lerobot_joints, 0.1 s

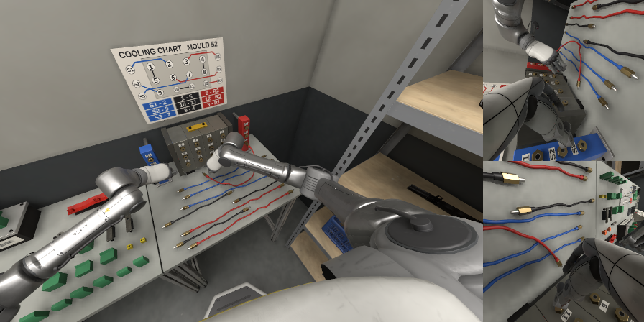R joints 40 29 -47 95 48 -63 -78, 707 -80 93, 71 -4 -70, -36 83 -42, 12, tips 16 31 122, 18 71 124, 7 47 80, -11 43 71. L joints 31 46 -48 114 31 -47 -26, 659 158 146, 63 12 -77, -19 98 0, 12, tips 16 -31 122, 18 -71 124, 7 -47 80, -11 -43 71. Torso joints 873. Base. Camera 132 -24 712, 65 -22 -73, -32 -95 0
{"right_j1.pos": 40.5, "right_j2.pos": 29.4, "right_j3.pos": -47.5, "right_j4.pos": 95.1, "right_j5.pos": 47.8, "right_j6.pos": -62.8, "right_j7.pos": -78.4, "right_grip.pos": 11, "right_thumb_x.pos": 16.5, "right_thumb_y.pos": 31.2, "right_thumb_z.pos": 122.2, "right_index_x.pos": 17.7, "right_index_y.pos": 71.0, "right_index_z.pos": 123.6, "right_middle_x.pos": 6.8, "right_middle_y.pos": 47.2, "right_middle_z.pos": 79.7, "right_ring_x.pos": -10.8, "right_ring_y.pos": 43.1, "right_ring_z.pos": 71.1, "left_j1.pos": 30.7, "left_j2.pos": 45.8, "left_j3.pos": -47.6, "left_j4.pos": 114.3, "left_j5.pos": 31.3, "left_j6.pos": -47.4, "left_j7.pos": -25.9, "left_grip.pos": 11, "left_thumb_x.pos": 16.4, "left_thumb_y.pos": -30.8, "left_thumb_z.pos": 122.4, "left_index_x.pos": 18.0, "left_index_y.pos": -70.9, "left_index_z.pos": 123.9, "left_middle_x.pos": 6.7, "left_middle_y.pos": -46.8, "left_middle_z.pos": 79.7, "left_ring_x.pos": -10.8, "left_ring_y.pos": -43.4, "left_ring_z.pos": 71.1, "t1.pos": 872.9, "forward.pos": 0.0, "left.pos": 0.0, "turn_left.pos": 0.0}

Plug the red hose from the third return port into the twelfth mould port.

{"right_j1.pos": 40.5, "right_j2.pos": 28.7, "right_j3.pos": -45.8, "right_j4.pos": 91.5, "right_j5.pos": 58.3, "right_j6.pos": -59.0, "right_j7.pos": -85.5, "right_grip.pos": 11, "right_thumb_x.pos": 16.4, "right_thumb_y.pos": 31.0, "right_thumb_z.pos": 122.1, "right_index_x.pos": 17.6, "right_index_y.pos": 70.7, "right_index_z.pos": 123.6, "right_middle_x.pos": 6.7, "right_middle_y.pos": 47.4, "right_middle_z.pos": 80.0, "right_ring_x.pos": -10.8, "right_ring_y.pos": 42.7, "right_ring_z.pos": 70.6, "left_j1.pos": 30.7, "left_j2.pos": 45.8, "left_j3.pos": -47.7, "left_j4.pos": 114.2, "left_j5.pos": 31.2, "left_j6.pos": -47.5, "left_j7.pos": -25.9, "left_grip.pos": 11, "left_thumb_x.pos": 16.9, "left_thumb_y.pos": -31.0, "left_thumb_z.pos": 122.5, "left_index_x.pos": 18.0, "left_index_y.pos": -70.7, "left_index_z.pos": 123.9, "left_middle_x.pos": 6.6, "left_middle_y.pos": -47.0, "left_middle_z.pos": 79.6, "left_ring_x.pos": -10.8, "left_ring_y.pos": -43.3, "left_ring_z.pos": 71.2, "t1.pos": 872.9, "forward.pos": -0.1, "left.pos": 0.0, "turn_left.pos": 0.0}
